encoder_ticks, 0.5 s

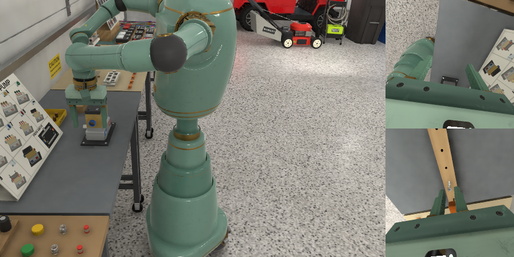R joints 95 56 -121 95 -111 71 -58, 448 -350 960, 0 0 -100, 98 -21 0, 21. L joints 106 67 -114 115 -118 92 -82, 398 328 1070, 0 0 -100, 98 -21 0, 77. Torso joints 438. Base. Camera 331 1276 1567, -24 -84 -49, -97 25 4
3134,2685,668,3131,784,2857,1384,21,3258,2805,756,3362,707,3099,1120,77,438,0,0,2048

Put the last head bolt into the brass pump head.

3118,2680,669,3123,782,2843,1391,21,3258,2805,756,3362,707,3099,1120,77,438,0,0,2048
